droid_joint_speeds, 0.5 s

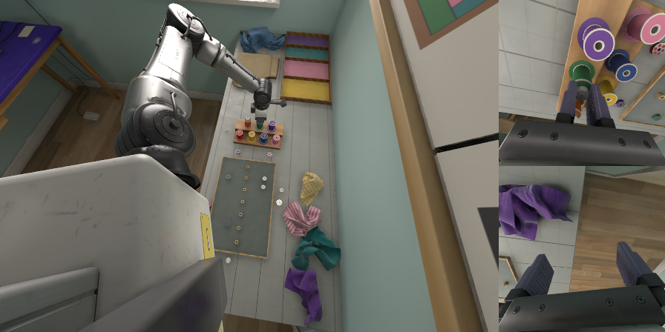R joints 16 69 -52 131 -129 79 -123, 293 -321 149, 0 0 -100, 0 -100 0, 94. L joints 40 85 -81 98 78 -50 2, 329 560 113, 0 0 -100, -26 -97 0, 18. Torso joints 551. Head 79 69. Camera 171 55 814, 7 35 -93, 98 -20 0

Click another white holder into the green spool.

[0.00, 0.00, 0.00, 0.00, 0.00, 0.00, 0.00, 0.00, -0.01, -0.01, 0.00, -0.01, -0.01, 0.01, 0.00, 0.91, -0.001, 0.00, 0.00]
